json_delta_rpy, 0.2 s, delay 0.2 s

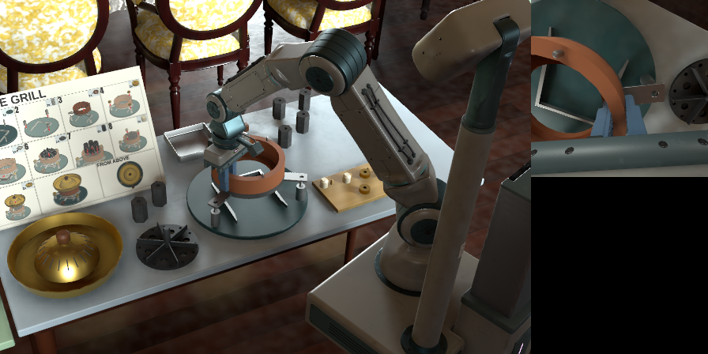R 509 124 104, 0 -1 -100, -16 99 -1, 14. Base. Camera -508 1067 1259, 53 -56 -63, -71 -71 3

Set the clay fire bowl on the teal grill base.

{"arm": {"position": {"x": 0.5, "y": 0.0, "z": 0.5}, "rotation": {"roll": 0.1, "pitch": 0.0, "yaw": 0.2}, "grip": 0.00}}
